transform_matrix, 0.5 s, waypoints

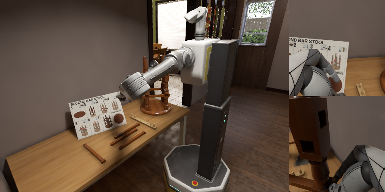R 677 -167 860, -38 45 -81, 75 66 2, 0, tips 17 39 134, 18 59 135, 7 49 68, -11 47 60. L 464 318 885, 5 -57 -82, -100 -9 0, 13, tips 15 -30 134, 17 -72 135, 7 -47 80, -11 -43 71. Base. Camera -406 1141 1411, 60 -70 -39, -77 -63 -4
right matrix: -0.544 0.750 -0.377 0.677 0.600 0.662 0.450 -0.167 0.587 0.019 -0.810 0.860; gripper: 0.000; thumb: 0.017 0.039 0.134; index: 0.018 0.059 0.135; middle: 0.007 0.049 0.068; ring: -0.011 0.047 0.060
left matrix: 0.077 -0.996 0.051 0.464 -0.819 -0.092 -0.567 0.318 0.569 0.003 -0.822 0.885; gripper: 0.013; thumb: 0.015 -0.030 0.134; index: 0.017 -0.072 0.135; middle: 0.007 -0.047 0.080; ring: -0.011 -0.043 0.071
base: 0.000 0.000 0.000

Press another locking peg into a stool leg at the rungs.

right matrix: -0.544 0.750 -0.377 0.677 0.601 0.661 0.449 -0.166 0.586 0.018 -0.810 0.854; thumb: 0.018 0.067 0.122; index: 0.023 0.032 0.122; ring: -0.011 0.046 0.060
left matrix: 0.078 -0.996 0.050 0.464 -0.818 -0.093 -0.567 0.318 0.569 0.003 -0.822 0.885; thumb: 0.015 -0.029 0.134; index: 0.017 -0.071 0.135; ring: -0.011 -0.044 0.070
